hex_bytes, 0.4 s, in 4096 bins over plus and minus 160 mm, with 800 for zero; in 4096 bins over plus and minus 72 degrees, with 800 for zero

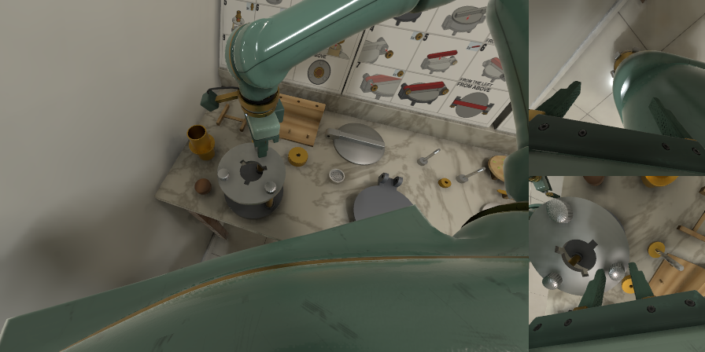R -12 384 270, -1 100 0, -28 0 96, 38. L -240 883 -73, 0 100 0, 97 0 26, 110. Base. Head -15 64. Camera 1351, 0 90 44, 100 0 0

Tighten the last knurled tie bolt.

8018057F97FF8007FACD6800800800800800800000800800800800800
